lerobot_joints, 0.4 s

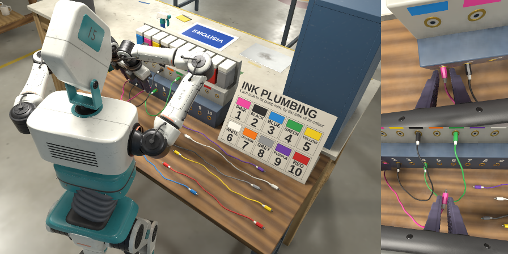R joints 125 21 -98 108 -79 89 -65, 440 -67 191, 37 -11 -92, -50 -86 -10, 13. L joints 97 22 -99 65 -88 67 -160, 666 111 59, 34 -15 -93, -41 -91 0, 26. Torso joints 329. Base. Camera -668 -510 1071, 71 15 -69, 24 -97 3
{"right_j1.pos": 125.4, "right_j2.pos": 21.3, "right_j3.pos": -98.0, "right_j4.pos": 108.4, "right_j5.pos": -79.4, "right_j6.pos": 89.4, "right_j7.pos": -64.5, "right_grip.pos": 10, "left_j1.pos": 97.5, "left_j2.pos": 21.9, "left_j3.pos": -98.8, "left_j4.pos": 65.0, "left_j5.pos": -88.5, "left_j6.pos": 66.7, "left_j7.pos": -160.1, "left_grip.pos": 20, "t1.pos": 329.2, "forward.pos": 0.0, "left.pos": 0.0, "turn_left.pos": 0.0}

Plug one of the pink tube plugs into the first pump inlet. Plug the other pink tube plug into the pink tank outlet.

{"right_j1.pos": 125.4, "right_j2.pos": 20.9, "right_j3.pos": -98.0, "right_j4.pos": 108.1, "right_j5.pos": -79.4, "right_j6.pos": 89.4, "right_j7.pos": -64.4, "right_grip.pos": 0, "left_j1.pos": 99.0, "left_j2.pos": 23.5, "left_j3.pos": -98.4, "left_j4.pos": 67.4, "left_j5.pos": -88.2, "left_j6.pos": 68.0, "left_j7.pos": -159.2, "left_grip.pos": 20, "t1.pos": 329.3, "forward.pos": 0.1, "left.pos": 0.0, "turn_left.pos": 0.0}
